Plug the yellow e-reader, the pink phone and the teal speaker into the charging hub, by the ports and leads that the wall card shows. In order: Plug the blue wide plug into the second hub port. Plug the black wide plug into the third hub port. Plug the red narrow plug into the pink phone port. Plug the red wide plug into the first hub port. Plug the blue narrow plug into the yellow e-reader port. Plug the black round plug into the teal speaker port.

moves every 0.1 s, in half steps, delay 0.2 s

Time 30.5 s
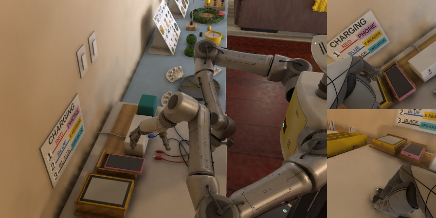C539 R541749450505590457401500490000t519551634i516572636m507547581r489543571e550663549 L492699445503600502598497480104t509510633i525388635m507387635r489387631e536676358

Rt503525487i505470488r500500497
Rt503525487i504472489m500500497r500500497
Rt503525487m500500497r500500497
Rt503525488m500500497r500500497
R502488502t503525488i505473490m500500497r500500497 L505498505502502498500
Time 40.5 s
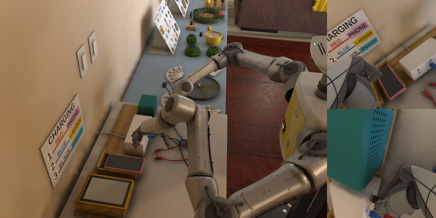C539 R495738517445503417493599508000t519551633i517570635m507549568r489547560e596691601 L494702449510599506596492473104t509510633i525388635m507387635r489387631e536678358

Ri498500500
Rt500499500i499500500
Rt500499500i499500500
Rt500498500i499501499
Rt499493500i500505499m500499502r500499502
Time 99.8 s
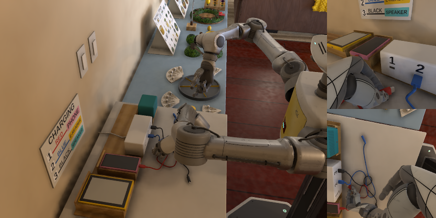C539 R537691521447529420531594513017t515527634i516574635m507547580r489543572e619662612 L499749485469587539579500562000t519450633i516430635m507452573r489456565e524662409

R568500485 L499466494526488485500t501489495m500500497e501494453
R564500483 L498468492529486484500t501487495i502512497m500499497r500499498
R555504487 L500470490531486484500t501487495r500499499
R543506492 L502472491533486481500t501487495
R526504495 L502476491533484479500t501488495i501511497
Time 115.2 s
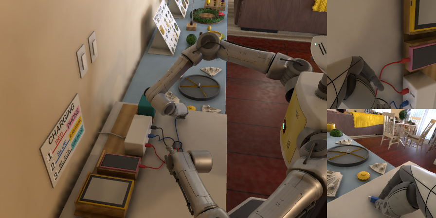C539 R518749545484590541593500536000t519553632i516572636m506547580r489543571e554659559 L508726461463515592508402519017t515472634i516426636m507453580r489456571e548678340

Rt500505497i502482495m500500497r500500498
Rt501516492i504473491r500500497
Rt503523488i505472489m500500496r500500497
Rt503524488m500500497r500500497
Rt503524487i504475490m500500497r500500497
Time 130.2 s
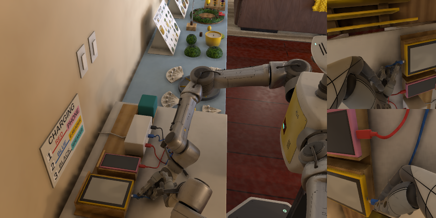C539 R483739422426499432489599510000t518549634i517568636m507549567r489547560e546683526 L503712416467519592502402521017t515472634i516426636m507453580r489456571e580660316

Rt501512495
Rt501512495
R502498502499502496500t501512495
R502498500497504493500t501512496
R502496500496506491500t501512496
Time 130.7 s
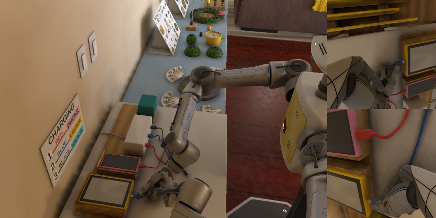C539 R483739422426499432489599510000t518549634i517568636m507549567r489547560e546683526 L503712416467519592502402521017t515472634i516426636m507453580r489456571e580660316

R500496502496506491500t501512496
R496496503t501512495e498490492
R494498503t501512495
R494498503t501512495
R494498503t501512495
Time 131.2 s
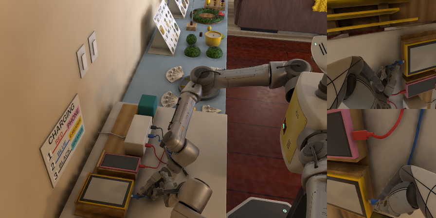C539 R482739422424503435497600508000t518549634i517568636m507549567r489547560e546682525 L503712416467519592502402521017t515472634i516426636m507453580r489456571e580660316

R492498502t501512496
R492498502t501512496
Rt501515494i502483494
Rt502518492i503480493 L500498502
R494498501t502521491i503478492
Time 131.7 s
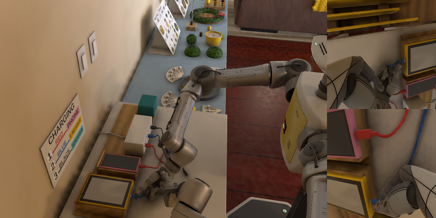C539 R481739422424503435497600508000t518549634i517568636m507549567r489547560e546681524 L503712416467519592502402521017t515472634i516426636m507453580r489456571e580660316

Rt502523489i504475490
Rt503526488i505473489
Rt503527487i505472489
Rt503527487
Rt503526487i504472488
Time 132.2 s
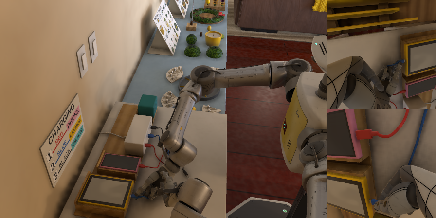C539 R481739422424503435497600508000t518550634i516568635m507549567r489547560e546681524 L503712416467519592502402521017t515472634i516426636m507453580r489456571e580660316

Rt503526487i503471488
Rt503526487
Rt503526487
Rt503526487
R496496501500500500500t503530484i506468485
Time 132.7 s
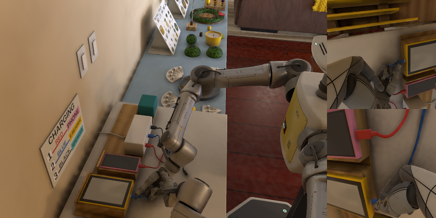C539 R481739422424503435497600508000t519551634i516568635m507549567r489547560e546681524 L503712416467519592502402521017t515472634i516426636m507453580r489456571e580660316

R492494502501502494500t504532482i507465483
R490492500500502488500t504533482
R485494499498502490500t504533482i507464483
R484496501499502496500t504533482
R484498501t504533482
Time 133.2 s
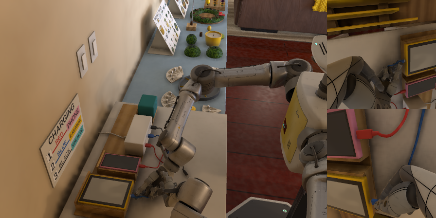C539 R480739422424506436502600508000t519551634i516568635m507549567r489547560e545679524 L503712416467519592502402521017t515472634i516426636m507453580r489456571e580660316

R482498501t504533481
Rt504533482
Rt504533482
Rt504533482
Rt504533482
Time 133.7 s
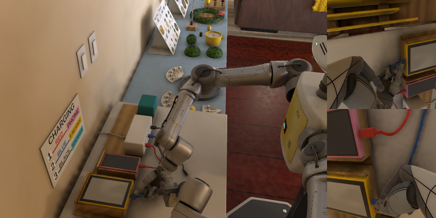C539 R479739422424508436504600508000t519551634i516568635m507549567r489547560e545679523 L503712416467519592502402521017t515472634i516426636m507453580r489456571e580660316

Rt504533482
R494496501t504533482
R498496502t504533482
R500496502t504533482
R502496502t504533482
R502496502t504533481
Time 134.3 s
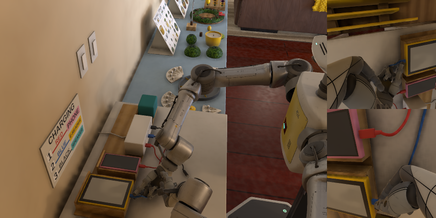C539 R479738422423508436504600508000t519551634i516568635m507549567r489547560e545679523 L503712416467519592502402521017t515472634i516426636m507453580r489456571e580660316

R502496502t504533482
Rt504533482
Rt504533482
Rt504532482i507465483m500500501
Rt502520489i505473489m500500502r500499502
Rt498496498i502491497m500498507r500497507
Rt497481501i500504500r500499508
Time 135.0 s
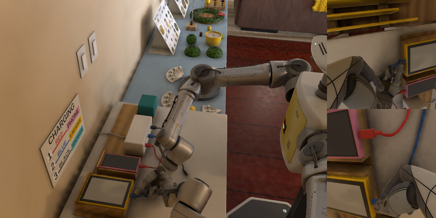C539 R479738422423508436504600508000t519551634i516568635m507549567r489547560e545679523 L503712416467519592502402521017t515472634i516426636m507453580r489456571e580660316

Rt496478501i498506500m500499511r500499506
Rt496480501i498508501m500501509r500499505
Rt499491500i499504500m500501506
Rt500498500i500501500
Rt500501500i500499500
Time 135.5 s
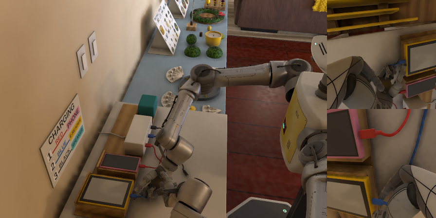C539 R479738422423508436503600508015t515529634i516574636m507547579r489544569e545679523 L503712416467519592502402521017t515472634i516426636m507453580r489456571e580660316

Ri500498500
R505498503t500501500
R512498508
R519496515m499500500
R528494519
R535492522
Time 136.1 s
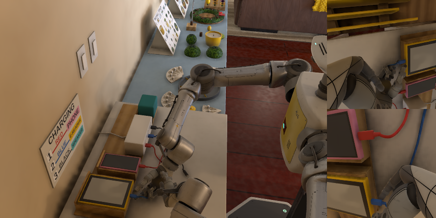C539 R480738423423508436503600508017t515528634i516574636m507547581r489543571e545679524 L503712416467519592502402521017t515472634i516426636m507453580r489456571e580660316

R544488526e502490530
R552484528m500500499
R559478531
R563474530
R561470529
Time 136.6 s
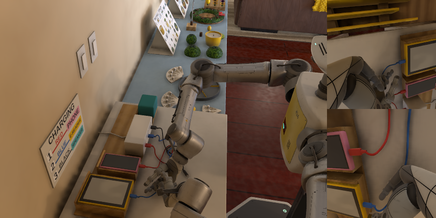C539 R491736429423508436503600508017t515528634i516574636m506547580r489543571e546677532 L503712416467519592502402521017t515472634i516426636m507453580r489456571e580660316

R556466526e505482527
R547464521e504478522
R538464515e503478516
R522476508e502488508
R511488502e500494500
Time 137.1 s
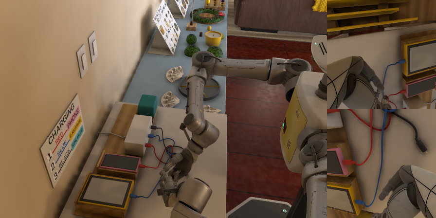C539 R504728435423508436503600508017t515528634i516573636m506547580r489543571e547673541 L503712416467519592502402521017t515472634i516426636m507453580r489456571e580660316

Re500502498
hold
hold
Rt499496501i499506501
Rt497485502i499518502
Rt496472501i500530500
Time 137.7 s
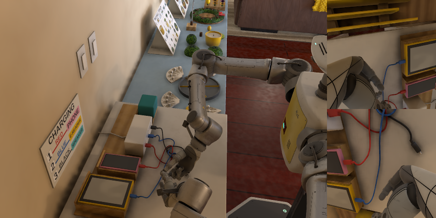C539 R506726436423508436503600508017t515528634i516573636m506547580r489543571e548671543 L503712416467519592502402521017t515472634i516426636m507453580r489456571e580660316

Rt495471499i500531498
Rt497477497i501521497
hold
hold
hold
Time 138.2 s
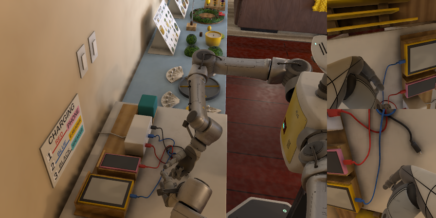C539 R506726436423508436503600508067t509495635i516610635m506547580r489543571e548671543 L503712416467519592502402521017t515472634i516426636m507453580r489456571e580660316

R503496504504494497500t501503501i500498501
R501492504506486497500t501506501i500495501
R501486506509480494500t502509500i500492500
R502484508513476493500t502510500i500490500
R502484508515470493500t502509500i500490500e505438505
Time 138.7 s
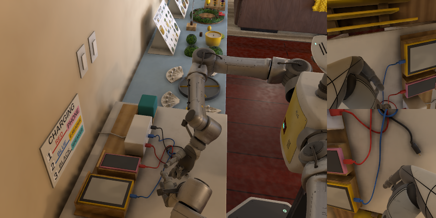C539 R506726436426510433504599510068t509493634i517608635m506547580r489543571e548669543 L503712416467519592502402521017t515472634i516426636m507453580r489456571e580660316

R500484508517466493500t502509498i500490497e507440505
R500484508517464495500t502510494i500490493
R500486510519464494500t503510491i500490490
R502488512520464496500t503510490i500491491
R505492513520462498500t502509494i500490495
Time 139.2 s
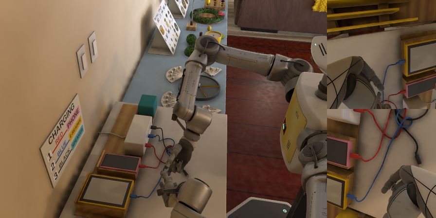C539 R507723437446524419506597525043t512510632i517590632m506547580r489543571e549656546 L503712416467519592502402521017t515472634i516426636m507453580r489456571e580661316

R505492513518462499500t502509497i501490498
R505494513518464500500t501507499i500494499
R507494513519464502500i501495500
R509496513519464502500t500503500
R509498515519464502500t500504500
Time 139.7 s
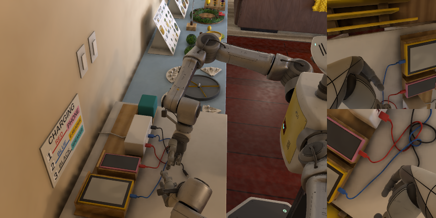C539 R508722439474540412498591542021t515524622i517576624m506547580r489543571e550655548 L503712417467519592502402521017t515472634i516426636m507453580r489456571e580661316

R509498517519464504500t500502499i501492498r500500499
R509500517520464506500t500501500i500499500r499500500
R509500517518464509500t500501500r500500501
R509504517518464509500r500500501
R509504517518466511500
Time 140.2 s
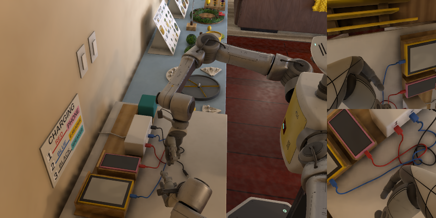C539 R511722443500554416480582553014t516528622i518569623m506547580r489543571e550655548 L503712416467519592502402521017t515472634i516426636m507453580r489456571e580661316

R509504515516466511500
R509504517517466513500
R511504516517466513500
R513504516515464513500
R513506516513464514500e502484498
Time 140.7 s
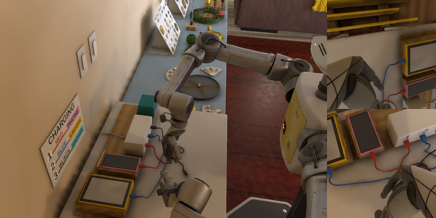C539 R514724447519568429455571555015t516529622i518572624m506547580r489543572e550653546 L503712416467519592502402521017t515472634i516426636m507453580r489456571e580661316

R514506518513464516500e502484500
R514506518512466518500
R514508518512466518500
R513510516509464517500
R513510516509464517500
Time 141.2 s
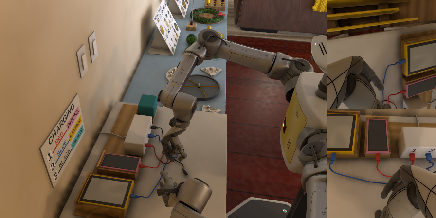C539 R517727452529579446431557545015t516529622i518572624m506547580r489543572e551650546 L503712416467519592502402521017t515472634i516426636m507453580r489456571e580660316

R513512516508466519500
R513510516506466519500
R513510514504464520500
R511512514504464520500
R511512514502466520500
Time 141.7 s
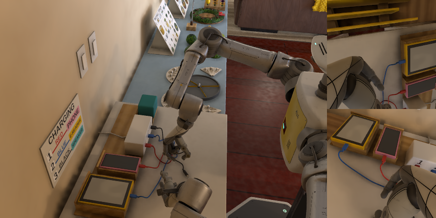C539 R520730457531587461412541524015t516529622i518572624m506547580r489543572e552648549 L503712416467519592502402521017t515472634i516426636m507453580r489456571e580660316

R513514514500466520500
R512514512500464520500
R512514512500464520500
R511516512498466519500
R510518510496468519500e509512525
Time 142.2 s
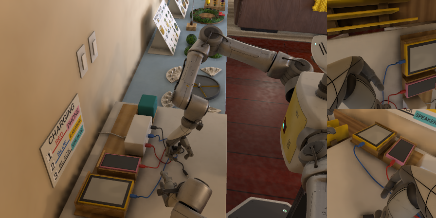C539 R522734460525593472403524494015t516529622i518572624m506547580r489543572e554649555 L503712416467519592502402521017t515472634i516426636m507453580r489456571e580660316

R508518509495470517500
R507516507495472515500
R505514507494476513500
R505514507494478511500
R505516505496484509500
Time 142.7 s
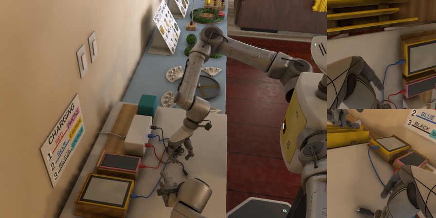C539 R524739463517596476406508466015t516529622i518572624m506547580r489543572e556652560 L503712416467519592502402521017t515472634i516426636m507453580r489456571e580661316

R507520503497490505500
R504514501
hold
hold
R504498501
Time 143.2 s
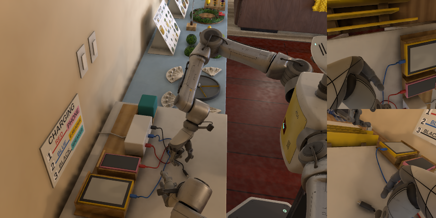C539 R524744464514596475411501455015t516529622i518572624m506547580r489543572e557657563 L503712416467519592502402521017t515472634i516426636m507453580r489456571e580661316

R504500499
R508504490
R515512481
R518518476
R516522479500502500500
